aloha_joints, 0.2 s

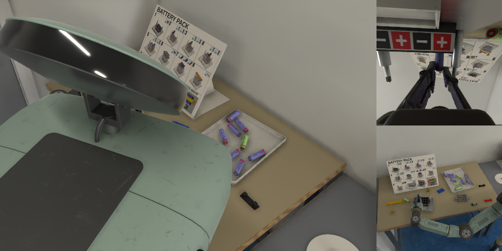R joints -81 59 53 60 53 78 76, 766 383 90, 76 -65 -9, 65 76 -3, 17. Torso joints 619. Base. Camera -191 -277 925, 69 29 -67, 40 -92 0
[-1.412, 1.028, 0.928, 1.047, 0.932, 1.356, 1.326, 0.14, 0.619, 0.000, 0.000, 0.000]

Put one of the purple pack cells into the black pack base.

[-1.409, 1.023, 0.928, 1.035, 0.933, 1.360, 1.339, 0.26, 0.619, 0.000, 0.000, 0.000]
